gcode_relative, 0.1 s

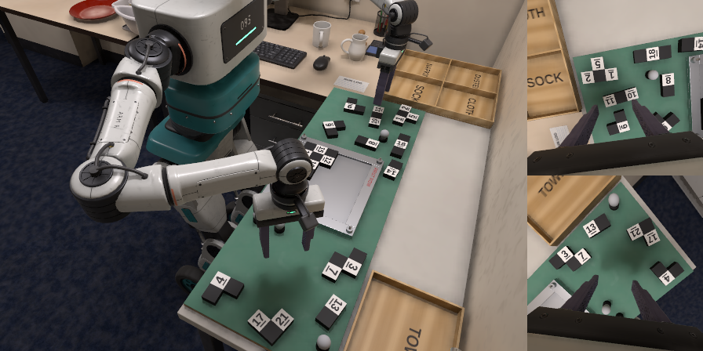R 419 -335 91, 1 0 -100, -79 -62 -1, 78. L 455 323 98, 0 0 -100, -4 -100 0, 77. Base. Camera 586 -760 788, -32 62 -72, 89 45 -1

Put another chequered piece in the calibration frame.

T1 G91 G1 X1.7 Y-11.1 Z0.0 A0.1 B0.0 C-4.0 S77.6
